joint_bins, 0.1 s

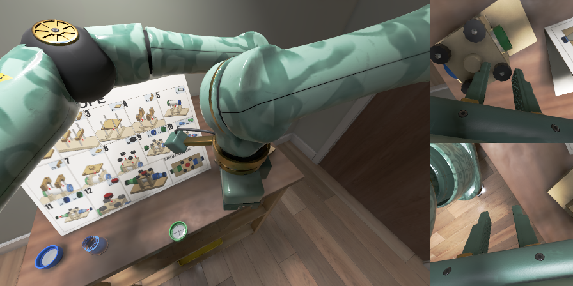R joints 128 16 -95 125 136 -95 38, 352 -20 926, 1 0 -100, 99 11 1, 31. L joints 120 -3 -108 64 140 -96 90, 572 -45 883, -1 0 -100, 3 100 0, 32. Torso joints 190. Base. Head 3 48. Camera 215 4 1220, 67 3 -74, 5 -100 0

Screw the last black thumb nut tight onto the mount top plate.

128 128 128 128 128 128 128 73 131 127 121 129 131 136 162 73 128 128 128 128 128 128
